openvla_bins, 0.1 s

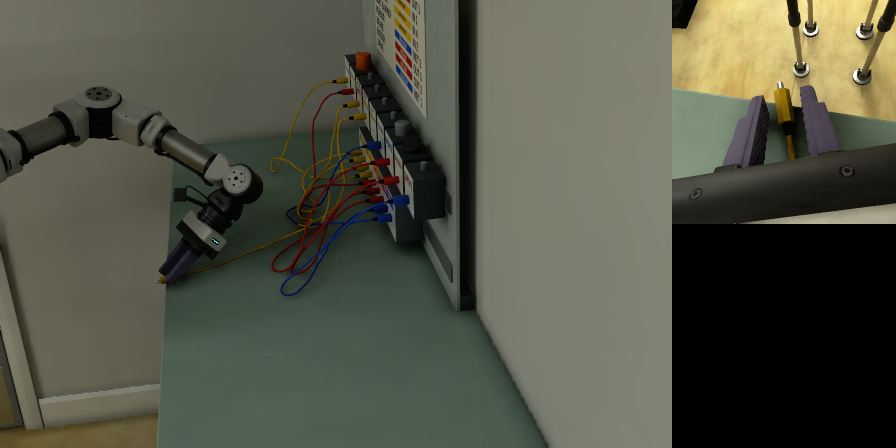R -322 95 1824, -63 77 -3, -48 -36 80, 28. Base. Camera 871, -6 -90 -43

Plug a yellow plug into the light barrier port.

128 128 128 128 128 128 64 128 128 128
